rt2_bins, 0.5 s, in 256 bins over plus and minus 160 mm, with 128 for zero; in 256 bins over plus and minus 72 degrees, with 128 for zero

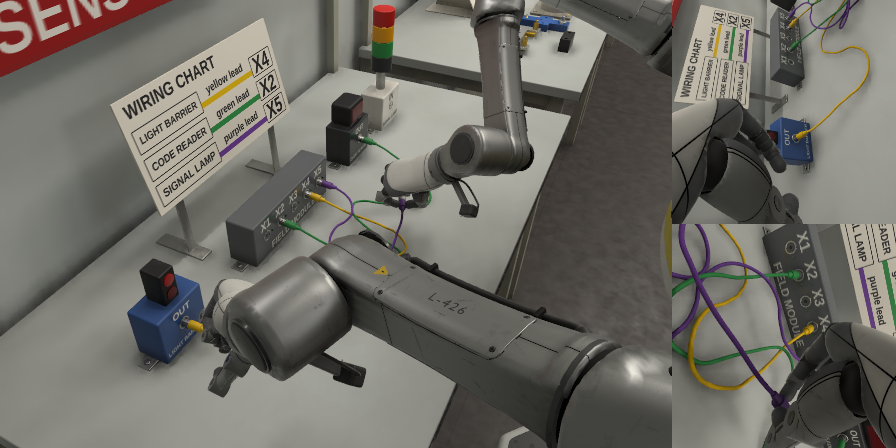R 556 -71 62, 13 -50 -85, 97 25 0, 0, tips 18 41 122, 18 65 124, 7 48 68, -11 47 60. L 618 465 191, 45 21 -87, -42 91 0, 12, tips 16 -31 122, 18 -71 124, 7 -47 80, -11 -44 71. Camera 336 808 731, 30 -72 -62, -93 -38 0

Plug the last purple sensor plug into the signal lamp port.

0 146 22 128 131 129 168 255 128 128 127 128 128 128 128 128 128 128 128 128 128 128 128 128 128 128 226 128 128 128 128 128 128 128 128 128 128 128 128
